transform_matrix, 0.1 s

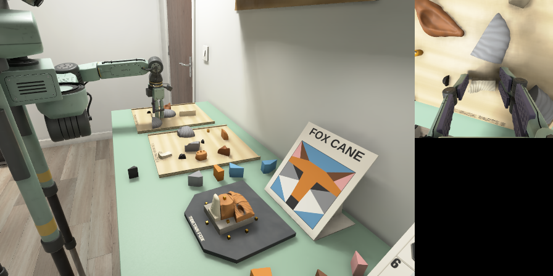R 627 302 885, 0 14 -99, 0 -99 -14, 54. Base. Camera 216 -781 1311, 50 74 -45, 83 -55 2
matrix: 1.000 0.003 0.003 0.627 0.003 -0.990 0.140 0.302 0.003 -0.140 -0.990 0.885; gripper: 0.054
base: 0.000 0.000 0.000

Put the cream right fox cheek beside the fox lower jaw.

matrix: 1.000 0.003 0.003 0.627 0.003 -0.990 0.140 0.303 0.003 -0.140 -0.990 0.885; gripper: 0.036
